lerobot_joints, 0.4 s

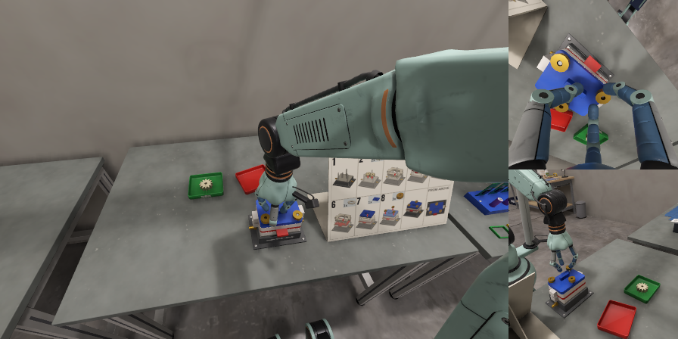R joints -9 -2 119 -2 53 -85, 345 52 148, -1 0 -100, -9 100 0, 35, tips 0 -26 147, 22 13 147, -22 13 147. Torso joints 187. Base. Camera 56 188 619, 69 -19 -70, -27 -96 0
{"j1.pos": -8.8, "j2.pos": -2.5, "j3.pos": 119.1, "j4.pos": -2.2, "j5.pos": 53.3, "j6.pos": -85.0, "grip.pos": 25, "thumb_x.pos": 0.0, "thumb_y.pos": -25.6, "thumb_z.pos": 146.7, "index_x.pos": 21.9, "index_y.pos": 12.9, "index_z.pos": 146.9, "middle_x.pos": -22.0, "middle_y.pos": 13.0, "middle_z.pos": 146.8, "t1.pos": 187.1, "forward.pos": 0.0, "left.pos": 0.0, "turn_left.pos": 0.0}

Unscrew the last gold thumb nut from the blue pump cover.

{"j1.pos": -6.6, "j2.pos": -2.9, "j3.pos": 119.7, "j4.pos": -1.5, "j5.pos": 53.0, "j6.pos": -36.3, "grip.pos": 24, "thumb_x.pos": 0.0, "thumb_y.pos": -26.0, "thumb_z.pos": 146.3, "index_x.pos": 21.7, "index_y.pos": 12.9, "index_z.pos": 147.0, "middle_x.pos": -22.3, "middle_y.pos": 13.4, "middle_z.pos": 146.5, "t1.pos": 187.1, "forward.pos": 0.0, "left.pos": 0.0, "turn_left.pos": 0.0}
